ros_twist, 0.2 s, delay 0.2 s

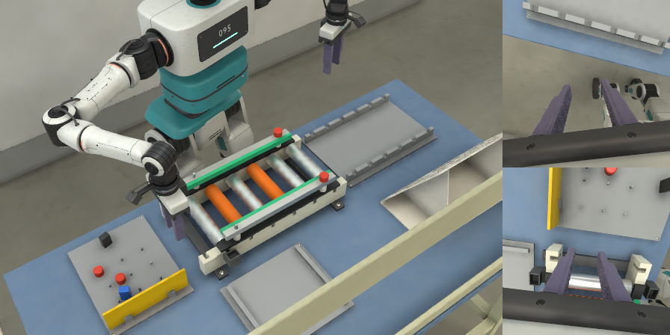R 427 -477 134, 0 0 -100, -97 23 0, 38. L 331 296 159, 0 0 -100, 16 -99 0, 52. Base. Camera 1141 -927 1248, -47 48 -74, 73 68 -2

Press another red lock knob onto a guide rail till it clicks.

right_twist: {linear: {x: -0.090, y: -0.207, z: -0.057}, angular: {x: 0.00, y: 0.00, z: 0.00}}
right_gripper: {position: 0.037}
left_twist: {linear: {x: 0.000, y: 0.000, z: 0.000}, angular: {x: 0.00, y: 0.00, z: 0.00}}
left_gripper: {position: 0.051}
cmd_vel: {linear: {x: 0.000, y: 0.000}, angular: {z: 0.00}}
